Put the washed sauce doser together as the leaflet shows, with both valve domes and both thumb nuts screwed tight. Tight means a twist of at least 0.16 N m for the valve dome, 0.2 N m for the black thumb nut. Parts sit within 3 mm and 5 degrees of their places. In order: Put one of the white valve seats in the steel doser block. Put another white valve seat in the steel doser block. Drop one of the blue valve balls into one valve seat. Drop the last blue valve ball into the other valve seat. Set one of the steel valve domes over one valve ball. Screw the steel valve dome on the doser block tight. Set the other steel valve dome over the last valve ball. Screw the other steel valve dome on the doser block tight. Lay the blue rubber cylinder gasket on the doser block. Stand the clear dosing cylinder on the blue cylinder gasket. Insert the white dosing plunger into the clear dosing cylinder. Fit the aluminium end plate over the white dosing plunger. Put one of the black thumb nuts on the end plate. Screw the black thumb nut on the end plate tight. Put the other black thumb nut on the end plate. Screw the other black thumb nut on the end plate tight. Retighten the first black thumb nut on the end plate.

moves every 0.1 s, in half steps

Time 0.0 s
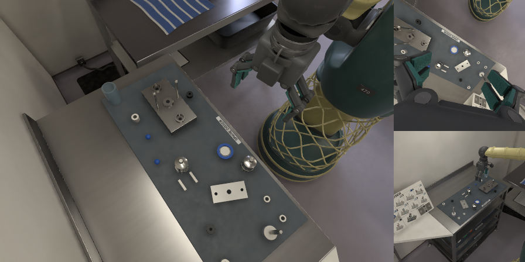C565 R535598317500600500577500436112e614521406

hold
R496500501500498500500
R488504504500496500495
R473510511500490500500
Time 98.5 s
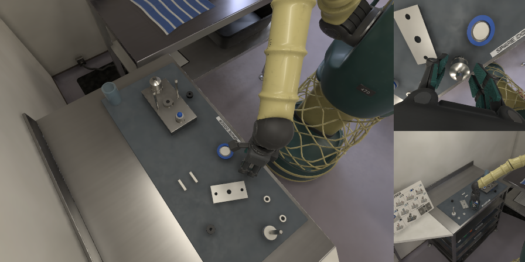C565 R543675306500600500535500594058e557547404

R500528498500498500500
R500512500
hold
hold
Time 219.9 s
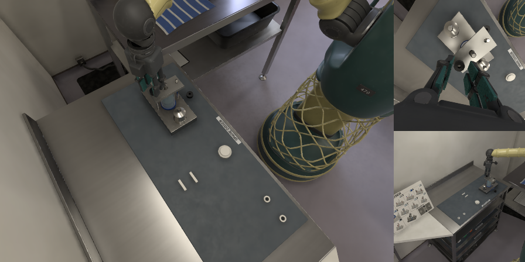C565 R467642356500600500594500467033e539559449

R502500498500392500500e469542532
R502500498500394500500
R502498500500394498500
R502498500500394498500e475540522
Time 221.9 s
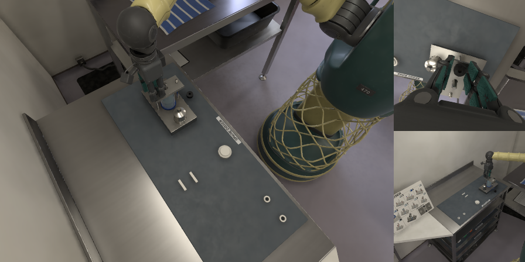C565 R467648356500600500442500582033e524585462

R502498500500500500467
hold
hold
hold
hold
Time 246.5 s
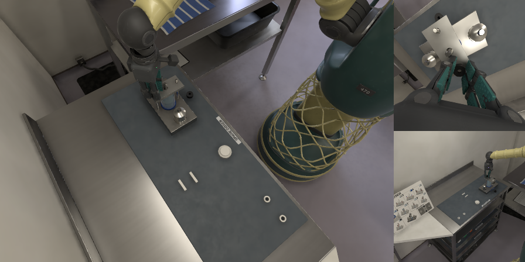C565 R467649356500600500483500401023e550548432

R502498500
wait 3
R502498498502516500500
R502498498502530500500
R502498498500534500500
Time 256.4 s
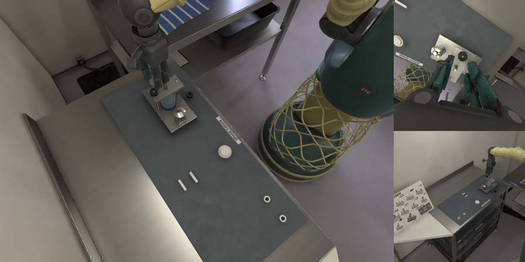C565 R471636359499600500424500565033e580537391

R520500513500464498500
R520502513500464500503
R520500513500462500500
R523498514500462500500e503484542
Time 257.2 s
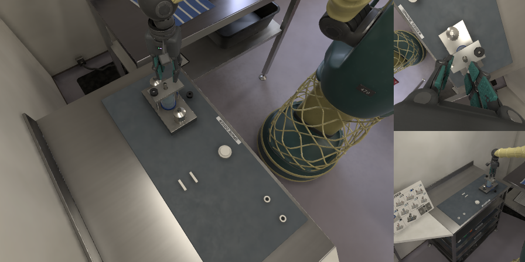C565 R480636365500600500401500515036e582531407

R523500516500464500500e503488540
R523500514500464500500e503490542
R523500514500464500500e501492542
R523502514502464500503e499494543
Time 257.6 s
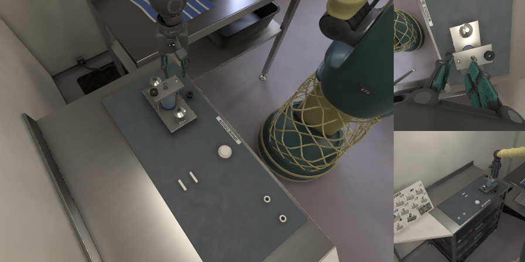C565 R484637368500600500400500491036e583528416

R520500513502464500500e499494541
R520500513500464498500e499494541
R520500513500462498500e499496543
R521500515500464500500e497496545
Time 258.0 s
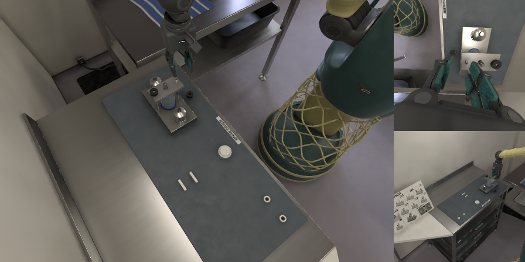C565 R489637371500600500408500461039e582527425

R521502515500464500500
R520502513500464500500
R522502512500464500500
R521500515500464500500
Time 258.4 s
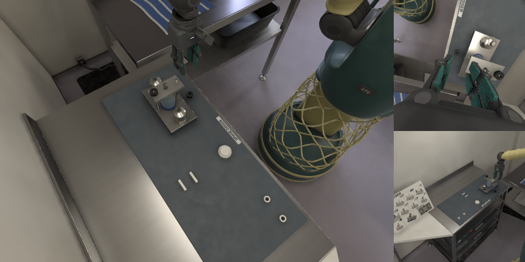C565 R493637374500600500422500438039e582527435

R523502514500464500500
R520504511500464500500
R518506509500464500500e507500515
R516508510502464500503e515494491
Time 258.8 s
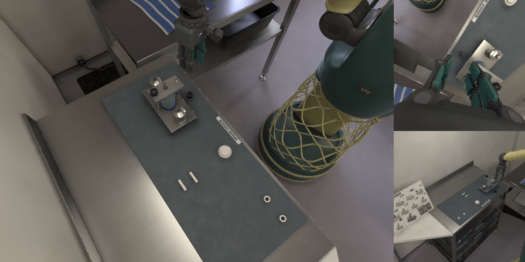C565 R497639377499600500442499419039e583527442

R515512508502462500500e514494486
R513516506500462498500e505496493
R507520505500464498500e496502503
R505522503500464500500e488506510
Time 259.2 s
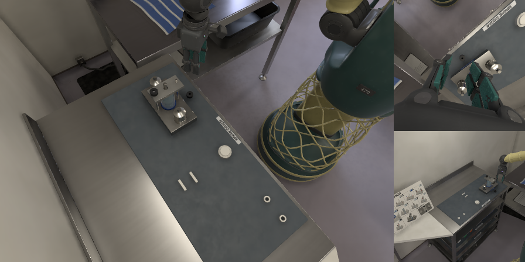C565 R499642378500600500467500406042e584526441

R504526501500464500500
R502526500500464500500
R500526500500464500500
R500528500500464500500
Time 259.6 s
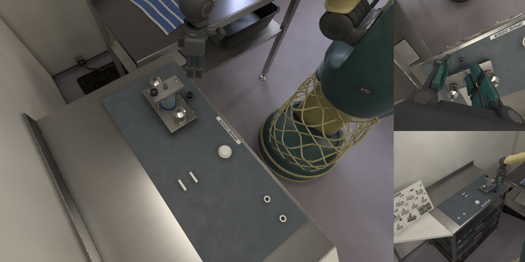C565 R499648379500600500493500400042e579529445

R502528500500464500500
R502528500500464500500
R502528500500464500500e468520528
R500528500500464500500
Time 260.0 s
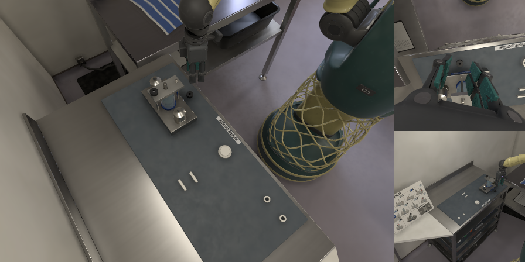C565 R500655379500600500521500402042e573532450

R500530500500464500500
R502532500500464500500
R502534500498464500500
R500538500498464500500
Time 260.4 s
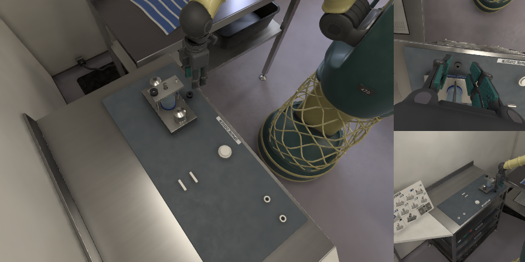C565 R500662379500600500547500411042e566537454

R498546500500470502500e465526512
R496550499500480502500
R497550496500490500500
R498546498
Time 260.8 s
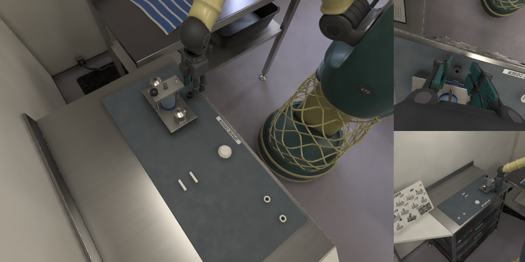C565 R499673378500600500558500418042e559542455

R498542498
R499536496
R502526498
R500516498
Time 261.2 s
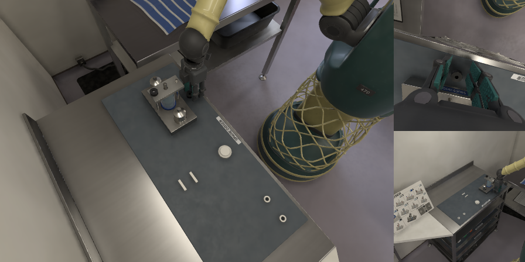C565 R498680378500600500558500418042e555544451

R500506500
hold
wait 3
R502500500500500500492
R500500500
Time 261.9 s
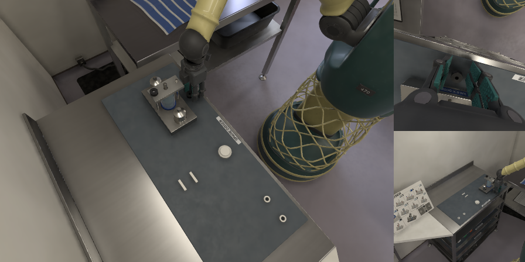C565 R498680378500600500558500418042e555545450

hold
R500500498
hold
hold
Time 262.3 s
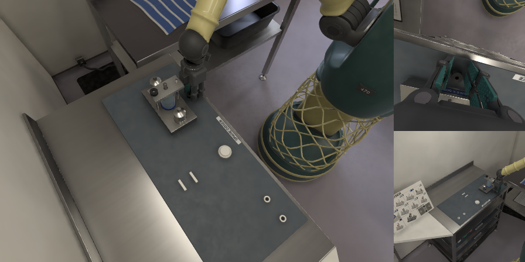C565 R498680378500600500558500418034e555545450

hold
R502498500500500500466
hold
hold
R500500500
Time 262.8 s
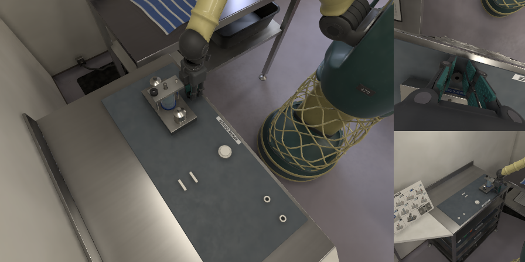C565 R498680378500600500558500418025e555545450

hold
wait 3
R502494500
R502486500
R502474500e509496515
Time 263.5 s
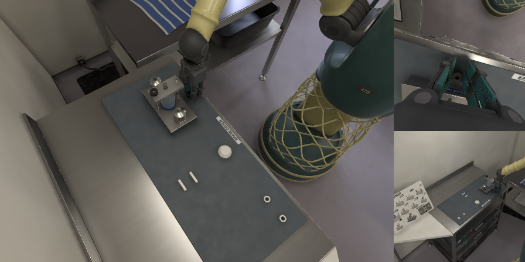C565 R498679378500600500558500418025e555544451

R502464500
R502456500
R504450499
R504448499
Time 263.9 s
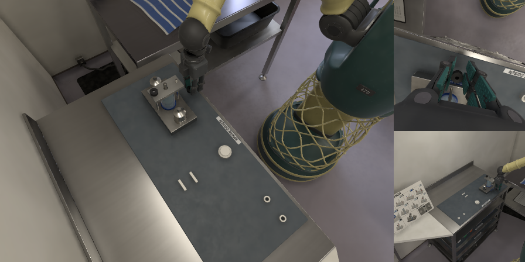C565 R499670378500600500558500418025e559542454

R502448500e519488519
R500448502e517490519
R500448502
R502448500e531480501
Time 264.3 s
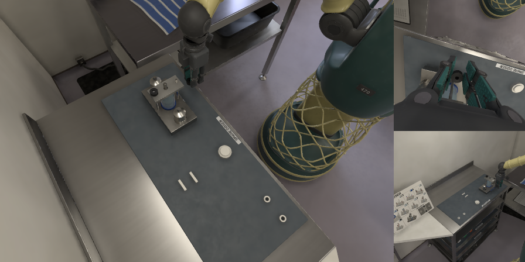C565 R499659378500600500557500418025e564539458

R504448497e553462463
R504448497e566450436
R504448497e570452432
R502448500e566458434
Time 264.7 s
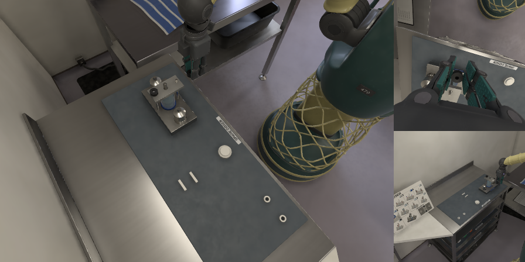C565 R499648378500600500558500418025e577530448

R498450502e559468441
R491452495e536482461
R482460487
R468476481
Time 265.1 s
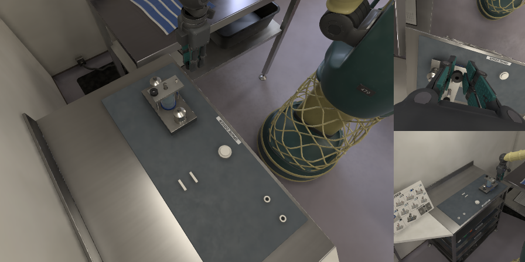C565 R497638377500600500558500418025e585526439

R462492476
R461506474
R465514475
R479526485
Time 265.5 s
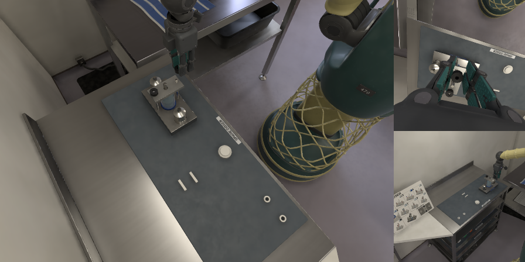C565 R489638372501600500558500418025e578529434

R493534493
R500526498
R502514500
R502506500
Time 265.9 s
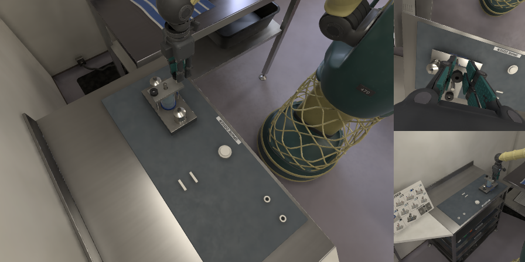C565 R488644371500600500558500418025e575530432

hold
hold
hold
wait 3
R500502500
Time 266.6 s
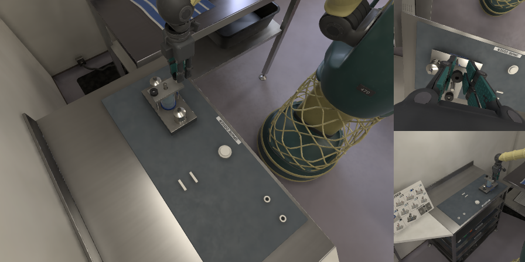C565 R488644371500600500558500418025e575530432

R498502498
R498502498
R498502498
hold
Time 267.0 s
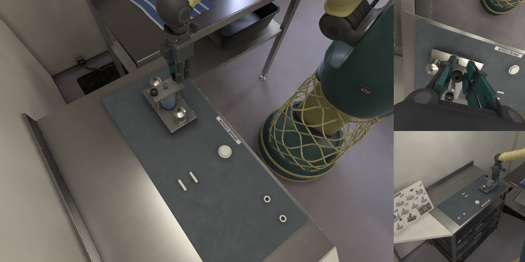C565 R487645371500600500558500418025e574531432

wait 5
R502500500
R502502500
hold
R500504500
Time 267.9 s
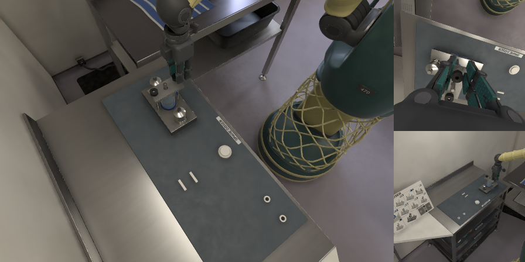C565 R487645371500600500558500418025e574531432

R500504500
R500504500
R502504498
hold
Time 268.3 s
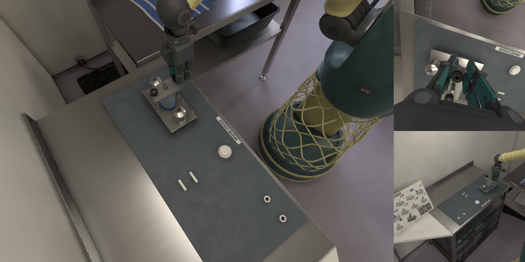C565 R487646371500600500557500418025e574531432

hold
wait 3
R500502500
R500504500
R500506500
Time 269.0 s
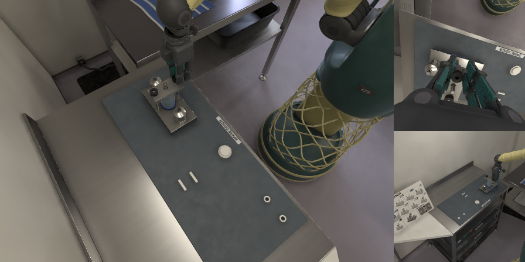C565 R487647371500600500558500418025e574531431

R500506500
R500504498
R500502498
hold
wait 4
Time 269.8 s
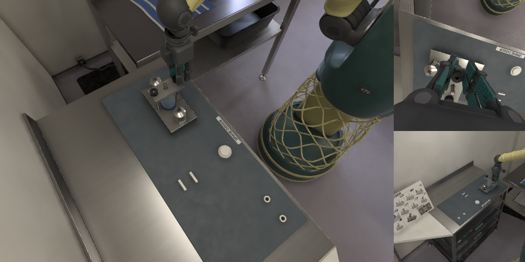C565 R487648371500600500558500418025e573532431

R500502498500510500500
R502502498500520500500
R501504496500526502500
R501504496500524500500
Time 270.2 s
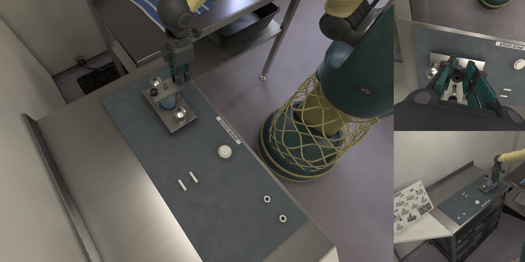C565 R488648370500600500545500411025e575531428

R502502498500516500500
hold
hold
R500502500500500500514
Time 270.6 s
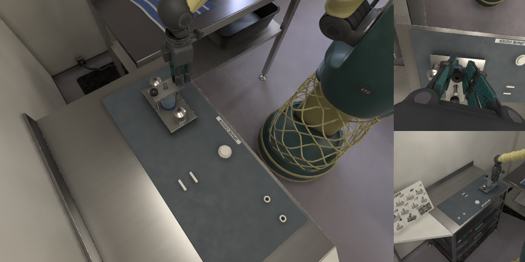C565 R488648370500600500541500409025e576530426

R500502500500500500510
hold
hold
hold
R495488495
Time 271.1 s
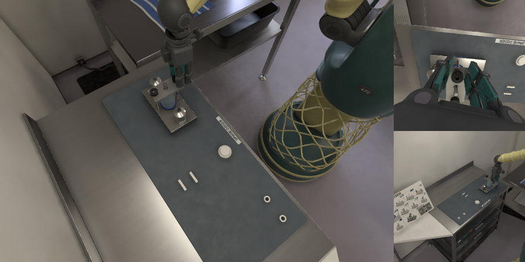C565 R488648370500600500541500409035e576530426

R487476492500498500500
R484470490500484500500
R487472492500466500500
R491482495500436500500
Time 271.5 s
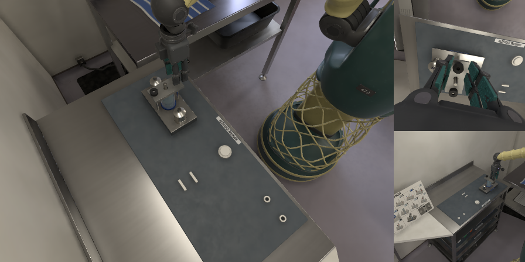C565 R485642368500600500552500415035e574531429

R498494498500412500500e457522572
R500500500500400500500
R500500500500398500500
R500500498500398500500
